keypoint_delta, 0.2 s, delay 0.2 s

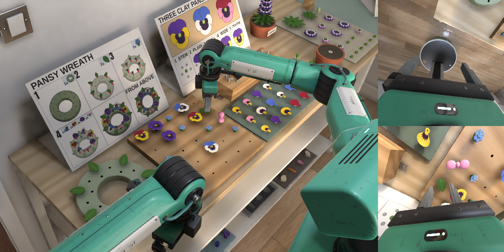R 102 953 1028, -1 100 0, 3 0 -100, 40. L 9 787 420, 1 100 -1, 53 0 85, 110. Base. Camera 1019, 3 72 69, 100 -4 0

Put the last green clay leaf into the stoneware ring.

R500525498 L500500500 B500500500
